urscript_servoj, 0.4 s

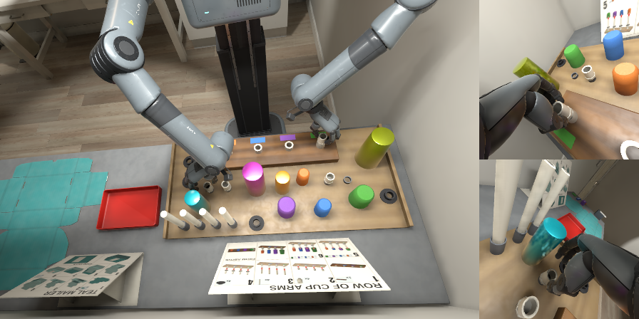R joints 86 29 -127 74 -98 68 -29, 509 -193 102, 0 0 -100, 16 -99 0, 50, tips 17 14 124, 27 80 125, 6 81 124, -16 80 121. L joints 66 60 -109 114 -147 79 -35, 391 253 108, 1 0 -100, -60 -80 0, 26, tips 15 -25 124, 25 -68 124, 6 -67 125, -14 -43 57. Torso joints 823. Base. Camera 848 24 948, -44 -9 -89, 8 99 -14
servoj([1.4987, 0.4978, -2.2232, 1.2951, -1.7143, 1.1813, -0.5020]) # right
rq_move(122) # right
set_thumb([0.017, 0.014, 0.124]) # right
set_index([0.027, 0.080, 0.125]) # right
set_middle([0.006, 0.081, 0.124]) # right
set_ring([-0.016, 0.080, 0.121]) # right
servoj([1.1541, 1.0434, -1.8985, 1.9886, -2.5591, 1.3704, -0.6179]) # left
rq_move(186) # left
set_thumb([0.015, -0.025, 0.124]) # left
set_index([0.025, -0.068, 0.124]) # left
set_middle([0.006, -0.067, 0.125]) # left
set_ring([-0.014, -0.043, 0.057]) # left
set_torso([0.823])
set_base([0.000, 0.000, 0.0000])

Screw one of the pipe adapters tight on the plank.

rq_move(121) # right
set_index([0.027, 0.081, 0.125]) # right
set_middle([0.006, 0.081, 0.125]) # right
servoj([1.0351, 0.9542, -1.6846, 1.7510, -2.1883, 1.5655, -0.2943]) # left
rq_move(143) # left
set_thumb([0.016, -0.017, 0.124]) # left
set_index([0.027, -0.075, 0.124]) # left
set_middle([0.006, -0.076, 0.125]) # left
set_ring([-0.014, -0.042, 0.062]) # left
set_base([0.000, 0.000, 0.0003])
